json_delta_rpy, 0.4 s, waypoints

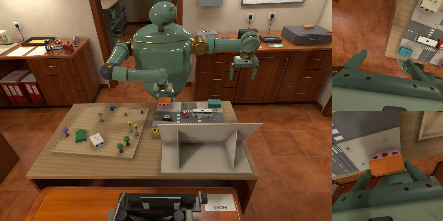R 277 6 71, -31 2 -95, -6 -100 0, 94. L 340 458 243, 0 0 -100, 0 -100 0, 110. Base. Camera 1381 78 812, -79 -5 -61, -2 100 -4

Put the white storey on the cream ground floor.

{"right": {"position": {"x": 7.0, "y": -9.1, "z": 36.5}, "rotation": {"roll": 0.0, "pitch": 0.0, "yaw": -3.4}}, "left": {"position": {"x": -0.1, "y": -0.2, "z": 0.1}}, "base": {"forward": 0.0, "left": -0.1, "turn_left": 0.0}}
